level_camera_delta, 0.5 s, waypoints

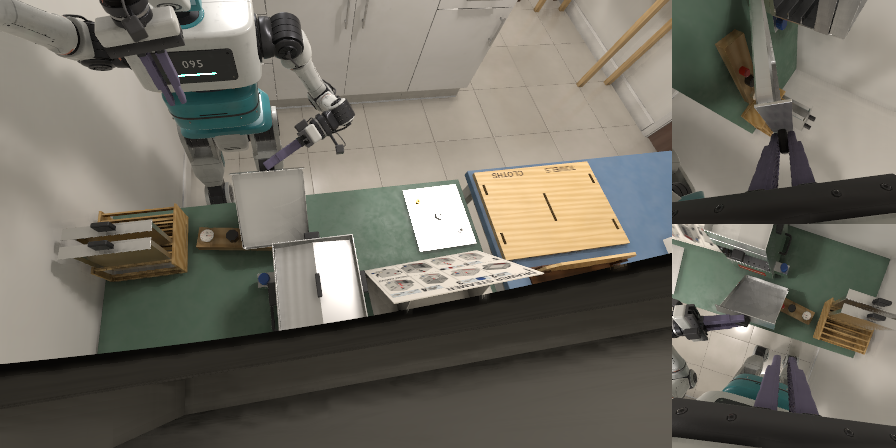R -305 556 520, 6 100 -7, -95 3 -32, 12. L -135 801 518, -80 30 -52, 10 -78 -61, 14. Base. Camera 1056, 7 92 39, 100 -8 0

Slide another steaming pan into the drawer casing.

R500500500500500500500 L582567536434499489486 B500500500
